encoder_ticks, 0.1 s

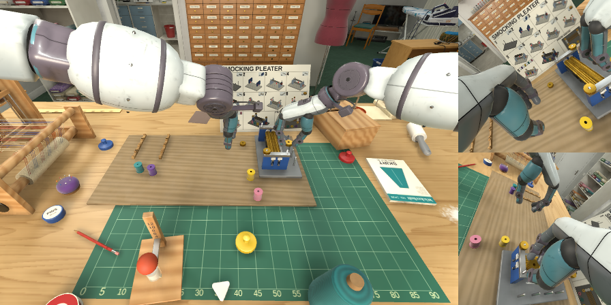R joints 118 55 -104 98 110 -47 -30, 740 -204 156, 1 0 -100, 44 90 1, 16, tips 21 39 153, 35 75 155, 9 76 154. L joints 129 30 -116 108 60 -61 86, 738 0 166, 0 0 -100, -100 8 0, 35, tips 22 -30 154, 34 -85 155, 9 -86 154. Torso joints 491. Base. Head 0 41. Camera 191 -1 585, 75 0 -66, 0 -100 0
3391,2673,865,3159,3302,1516,1704,16,21,39,153,35,75,155,9,76,154,3518,2385,731,3280,2733,1351,3029,35,22,-30,154,34,-85,155,9,-86,154,491,0,0,2048,2048,2519

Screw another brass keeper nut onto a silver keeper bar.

3381,2676,866,3157,3302,1516,1696,1,23,52,149,33,67,153,9,70,152,3518,2385,731,3280,2733,1351,3028,35,21,-30,154,34,-86,155,9,-86,154,491,0,0,2048,2048,2520
